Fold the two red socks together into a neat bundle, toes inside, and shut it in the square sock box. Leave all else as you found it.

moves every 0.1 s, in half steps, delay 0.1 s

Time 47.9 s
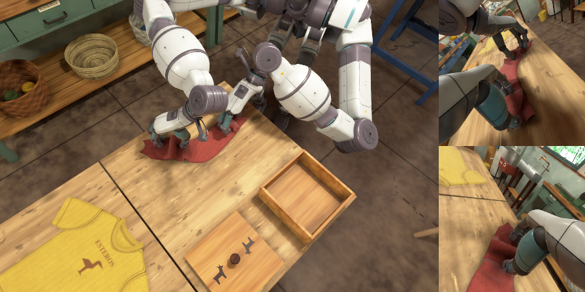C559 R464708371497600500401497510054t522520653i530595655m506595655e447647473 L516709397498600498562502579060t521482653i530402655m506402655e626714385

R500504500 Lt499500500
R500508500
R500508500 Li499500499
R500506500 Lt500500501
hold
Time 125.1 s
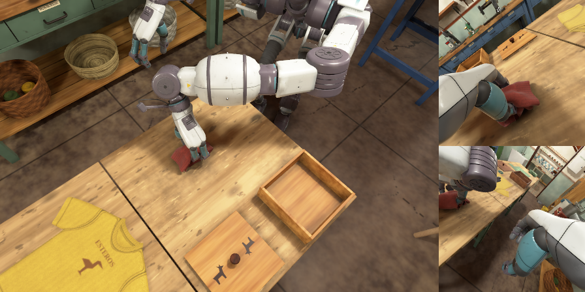C559 R448674437500600500437500422060t521518653i530598655m506598654e419660556 L482709364501600498436502577006t523452651i530426654m506425653e577647396

L498506500t500490497i500508498m501504499
Lm501505499
hold
hold
Li499509497
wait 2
L500500500
hold
L498496500t501489496
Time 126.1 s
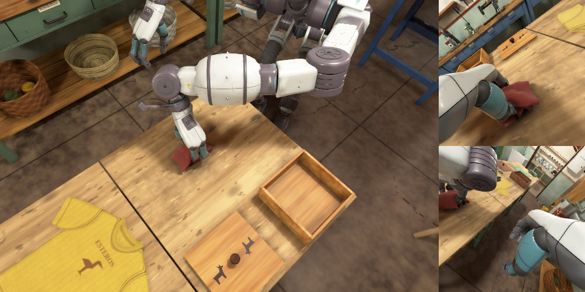C559 R448674437500600500437500422060t521518653i530598655m506598654e419660556 L482709364501600499436502577006t522452652i529426654m506426654e577647396

L500488500
L500482500
L500478500
L500474502
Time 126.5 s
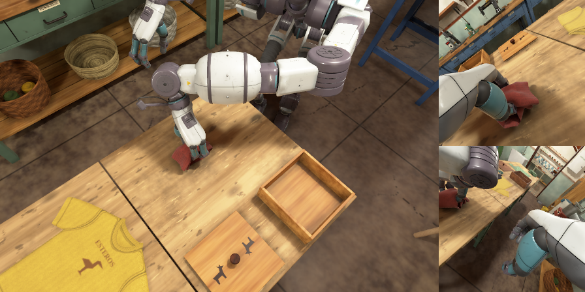C559 R448674437500600500437500422060t521518653i530598655m506598654e419660556 L482705364501600499436502577006t523452651i529426654m506426654e577646397

L500472502
L502472498
L502472498
L504472497e499478506
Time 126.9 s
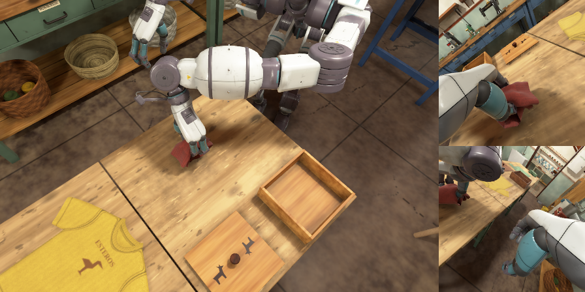C559 R448674437500600500437500422060t521518653i530598655m506598654e419660556 L482699364501600499436502577006t523452651i529426654m506426654e577643397

L506472497e503482504
L506474497e502488502
L504482497e500490502
L502486498
